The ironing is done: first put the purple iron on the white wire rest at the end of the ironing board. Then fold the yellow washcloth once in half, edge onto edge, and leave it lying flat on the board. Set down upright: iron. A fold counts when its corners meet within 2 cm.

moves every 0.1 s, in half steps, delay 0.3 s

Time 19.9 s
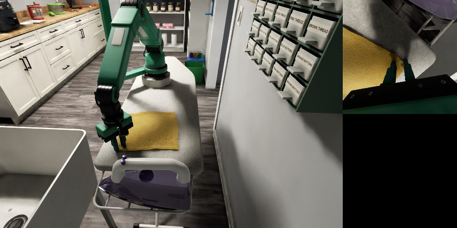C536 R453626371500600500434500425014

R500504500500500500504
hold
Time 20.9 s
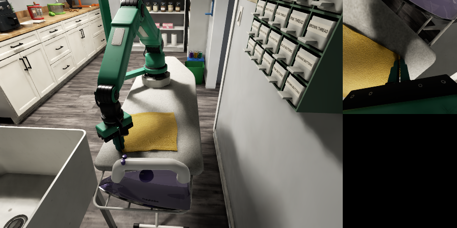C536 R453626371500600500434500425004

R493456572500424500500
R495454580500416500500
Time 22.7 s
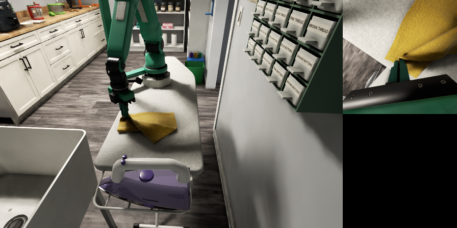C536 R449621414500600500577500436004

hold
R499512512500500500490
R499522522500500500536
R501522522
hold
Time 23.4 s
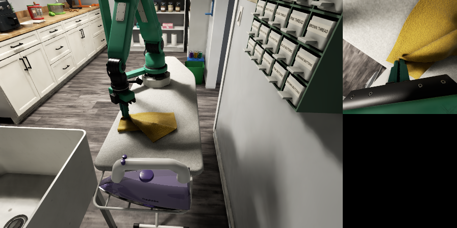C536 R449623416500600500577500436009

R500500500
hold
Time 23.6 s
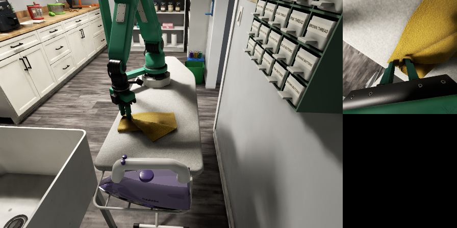C536 R449624417500600500577500436040

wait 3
R500476500
R502450496500502500500
R519430481500516500500
R543430463500532500500
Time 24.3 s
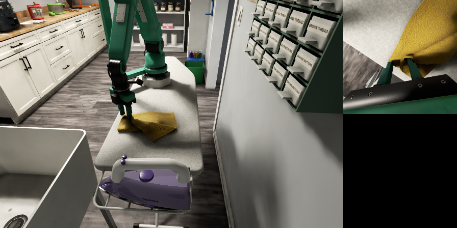C536 R449624417500600500577500436040

R568454440500550500500
R585482424500564500500
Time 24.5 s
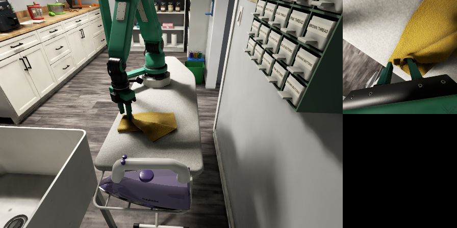C536 R450619417500600500576500436040

R596504414500572500500
R600514411500576500500
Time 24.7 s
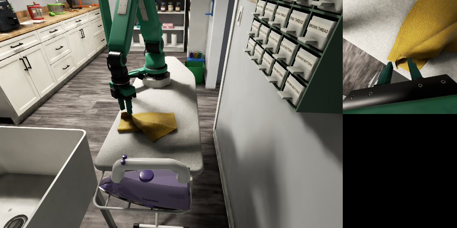C536 R453613413500600500570500428040

R600516413500576500500
R598516414500574500500
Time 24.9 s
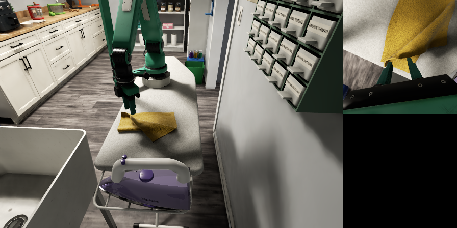C536 R460612407500600500555500417040

R587514424500566500500
R573512435500556500500
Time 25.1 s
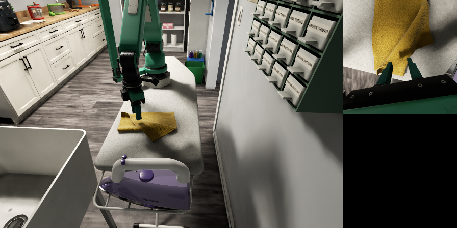C536 R469613399500600500536500407040

R547508457498538500500
hold
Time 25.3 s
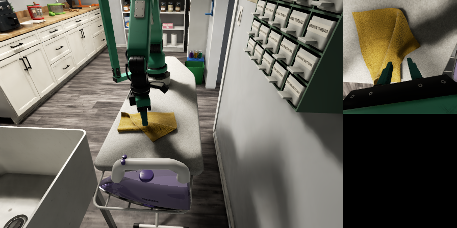C536 R477615392500600500516500401040

hold
hold
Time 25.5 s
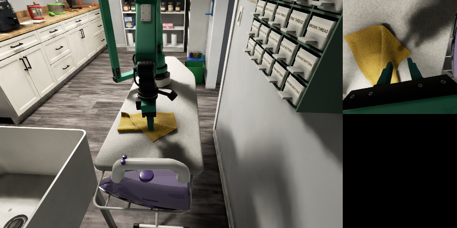C536 R482616387500600501500501400040

hold
hold
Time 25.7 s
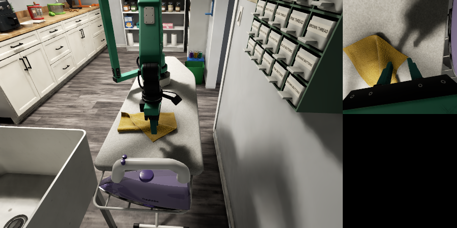C536 R484616386500600500495500400040

R496518500500502500500
R492536499500504500500
R490550501500506500500
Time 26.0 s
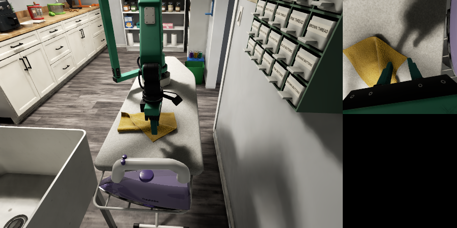C536 R484616385500600500495500400040

R490548499500506500500
R492538499
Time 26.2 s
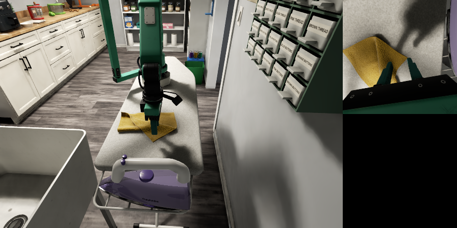C536 R484617385500600500494500400040

R496528500
R498520500
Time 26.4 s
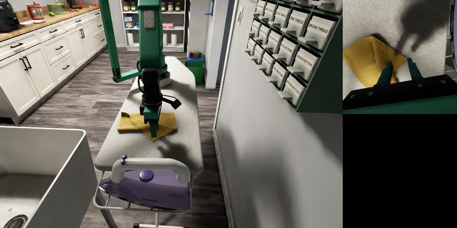C536 R483621385500600500492500400040

R500514500
R500508500
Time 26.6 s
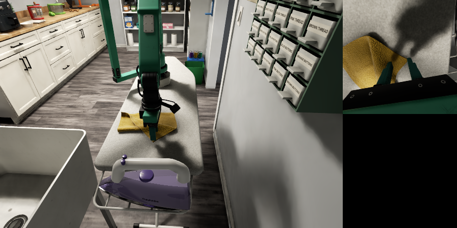C536 R482625385500600500491500400040

hold
R500502500500500500494
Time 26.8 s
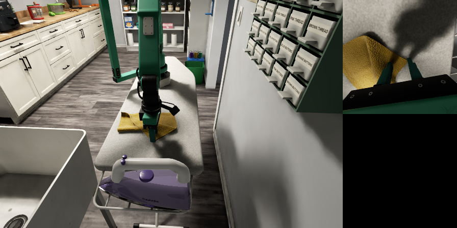C536 R482626385500600500491500400040

hold
R500502500500500500494
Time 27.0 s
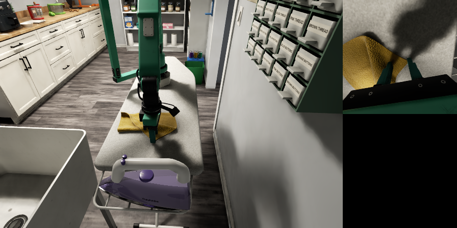C536 R482626385500600500491500400040

hold
R500502500500500500494
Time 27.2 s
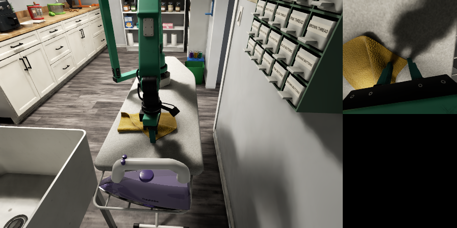C536 R482626385500600500491500400034

hold
R500502498500500500494
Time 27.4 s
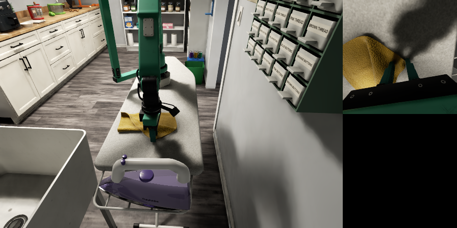C536 R482626386500600500491500400030

hold
R500502498498500500494
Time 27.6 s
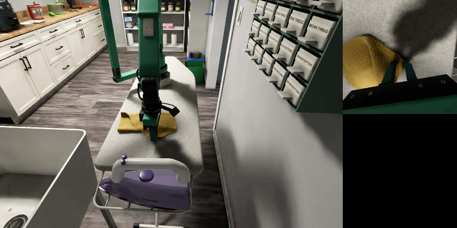C536 R482626386500600500491500400024

hold
R500502500498500500496
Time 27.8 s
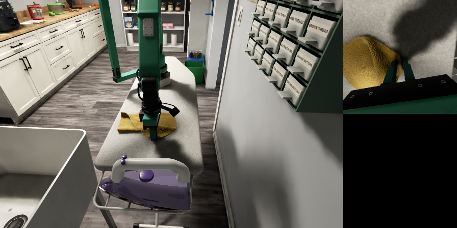C536 R482627386500600501491501400019

hold
R500502500500500500497
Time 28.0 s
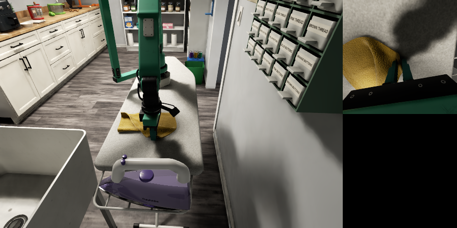C536 R482627385500600500491500400013

hold
R500502500500500500497
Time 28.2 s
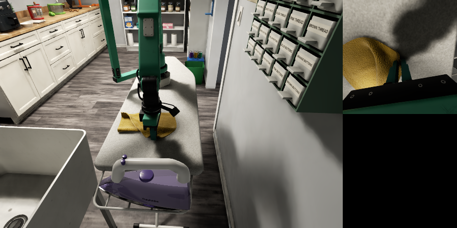C536 R482626385500600500491500400009

hold
hold
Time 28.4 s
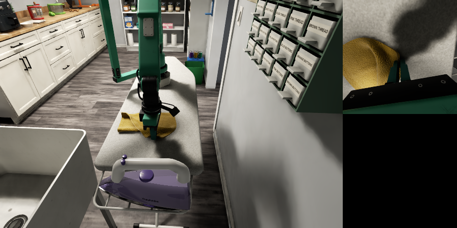C536 R482626386500600500491500400006

hold
R505490514500508500500
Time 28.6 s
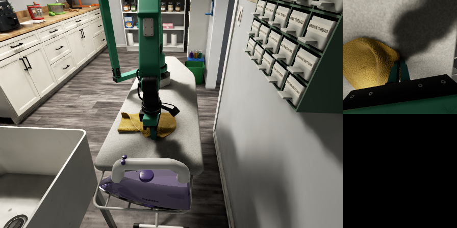C536 R482626386500600500491500400005

R512474533500518500504
R520456557500532500500
R525444574500542500500
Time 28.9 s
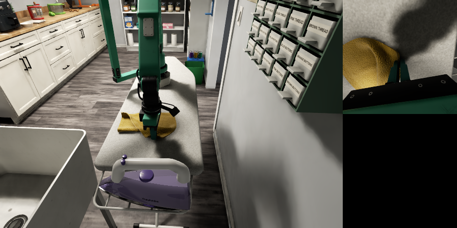C536 R482626386500600500490500400005

R530446588500550500500
R534458596500554500500
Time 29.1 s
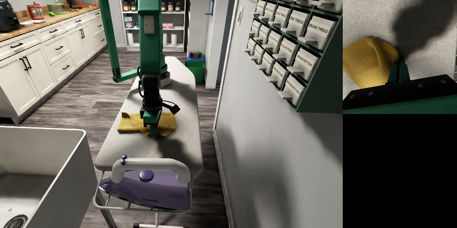C536 R484623390500600500483500402005

R535484601502556500500
R533508600502556500500
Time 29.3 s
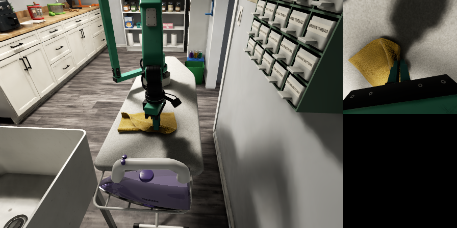C536 R486618397500600500470500405005

R528526588502548500500
R522532568500538500500
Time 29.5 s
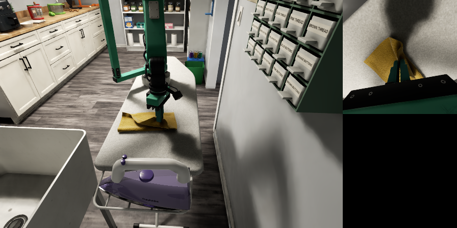C536 R489616405500600499455499411005

R513526541500524500500
R507514520
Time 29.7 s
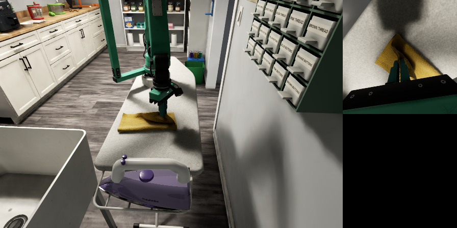C536 R492618413500600500442500419005

hold
hold
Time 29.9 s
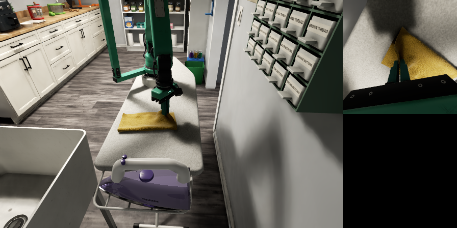C536 R493620417500600500435500424005

hold
R503512512500500500490
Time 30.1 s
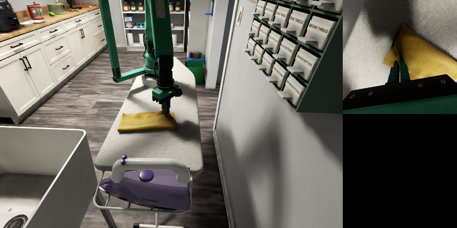C536 R494621418500600500434500425005

R506522524500500500535
R506522524
hold
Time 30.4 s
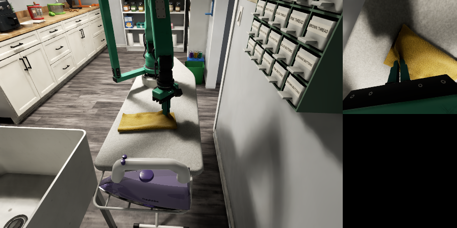C536 R494621418500600500434500425005

hold
hold
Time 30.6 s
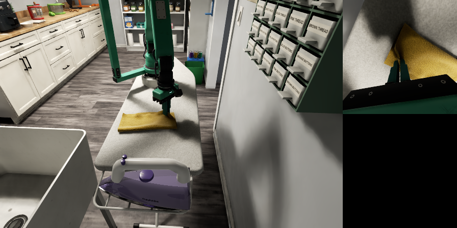C536 R494623420500600500434500425005

hold
hold
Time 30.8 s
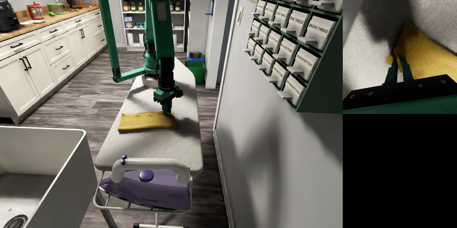C536 R495624421500600500434500425036

hold
hold
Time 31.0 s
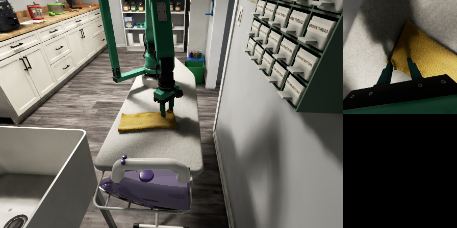C536 R495624421500600500434500425040

R502482502
R504462504
R506446506
R506444506
R504458504
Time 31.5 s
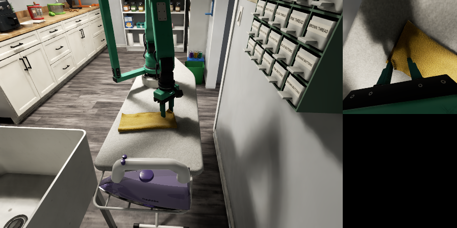C536 R495623422500600500434500425040

hold
hold
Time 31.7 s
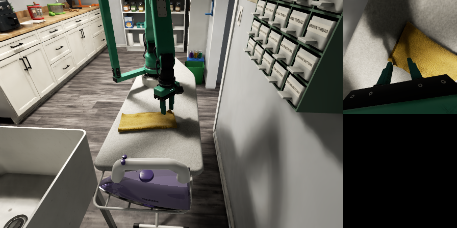C536 R495618422500600500434500425040

hold
hold
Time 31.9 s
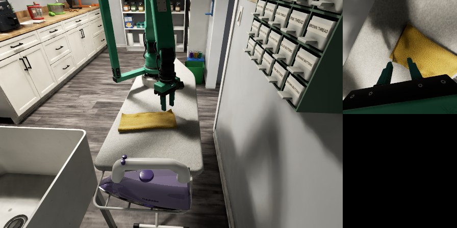C536 R495614422500600500434500425040

R513516515500500500460
R522532530
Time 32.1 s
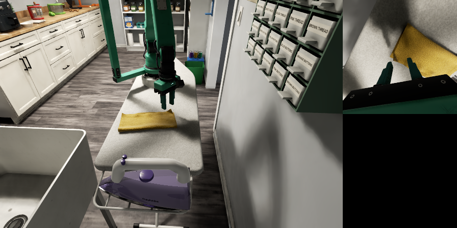C536 R495614422500600500434500425040

R522550532
R514556523
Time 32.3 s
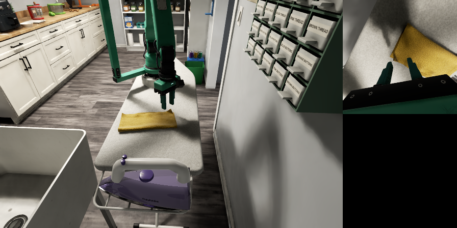C536 R496614423500600500434500425040

R507550511
R502534504
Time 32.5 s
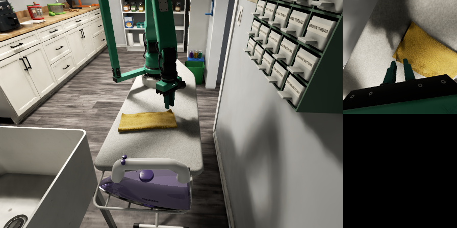C536 R498618426500600500434500425000

R498496500
R488462499
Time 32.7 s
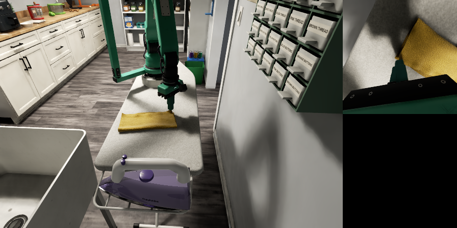C536 R499623427500600500434500425000

R458446495
R422450493
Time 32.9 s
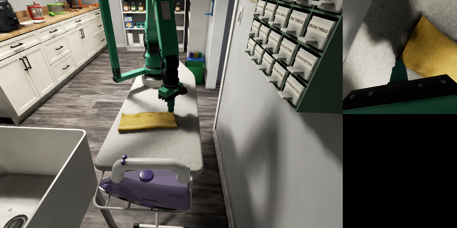C536 R499624427500600500434500425000

R391468489
R375484488
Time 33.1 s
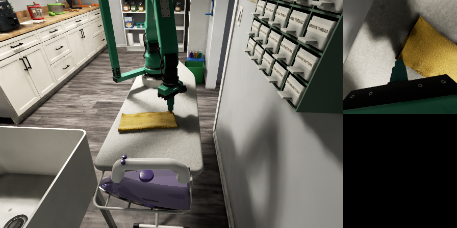C536 R497620427500600500434500425000

R367494487
R363498487
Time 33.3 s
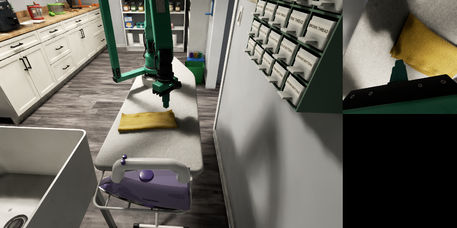C536 R489616426500600500434500425000

R361500487
R363502487
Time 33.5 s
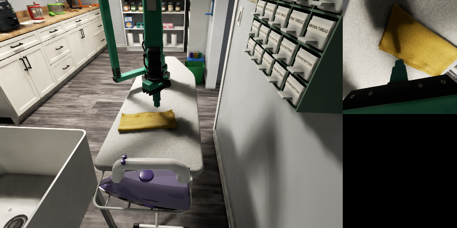C536 R478616425500600500434500425000

R369512487
R383524488
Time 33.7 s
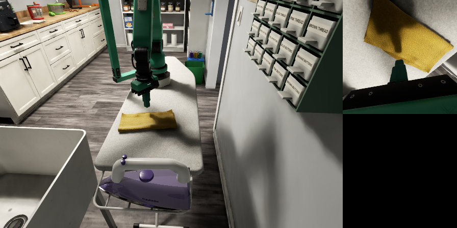C536 R467615424500600500434500425000

R414540492
R448550495
